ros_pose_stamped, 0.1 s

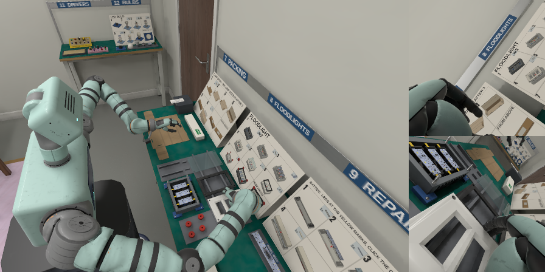R 595 -147 58, 7 1 -100, 2 100 1, 81, tips 13 -21 97, 18 99 98, 3 99 100. L 499 293 168, 76 0 -65, -63 18 -75, 17, tips 13 -19 104, 13 -60 106, 5 -36 62. Base. Camera 268 -573 920, 30 68 -67, 93 -38 4
right_pose: {position: {x: 0.5953, y: -0.1474, z: 0.0580}, orientation: {x: 0.012, y: 0.999, z: 0.004, w: 0.036}}
right_gripper: {position: 0.0806}
right_thumb: {thumb_x: 0.0129, thumb_y: -0.0211, thumb_z: 0.0972}
right_index: {index_x: 0.0175, index_y: 0.0995, index_z: 0.0978}
right_middle: {middle_x: 0.0034, middle_y: 0.0992, middle_z: 0.0997}
left_pose: {position: {x: 0.4988, y: 0.2925, z: 0.1675}, orientation: {x: -0.580, y: 0.697, z: -0.271, w: 0.323}}
left_gripper: {position: 0.0166}
left_thumb: {thumb_x: 0.0128, thumb_y: -0.0189, thumb_z: 0.1042}
left_index: {index_x: 0.0128, index_y: -0.0599, index_z: 0.1055}
left_middle: {middle_x: 0.0053, middle_y: -0.0363, middle_z: 0.0621}
base: {forward: 0.0000, left: 0.0000, turn_left: 0.000}

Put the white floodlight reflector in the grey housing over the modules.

right_pose: {position: {x: 0.5854, y: -0.1379, z: 0.0695}, orientation: {x: 0.060, y: 0.998, z: 0.002, w: 0.035}}
right_thumb: {thumb_x: 0.0127, thumb_y: -0.0175, thumb_z: 0.0989}
right_index: {index_x: 0.0175, index_y: 0.0971, index_z: 0.0984}
right_middle: {middle_x: 0.0034, middle_y: 0.0963, middle_z: 0.1009}
left_pose: {position: {x: 0.4989, y: 0.2926, z: 0.1674}, orientation: {x: -0.580, y: 0.697, z: -0.271, w: 0.323}}
left_thumb: {thumb_x: 0.0130, thumb_y: -0.0193, thumb_z: 0.1042}
left_index: {index_x: 0.0128, index_y: -0.0592, index_z: 0.1055}
left_middle: {middle_x: 0.0053, middle_y: -0.0364, middle_z: 0.0622}
base: {forward: 0.0002, left: -0.0001, turn_left: 0.000}
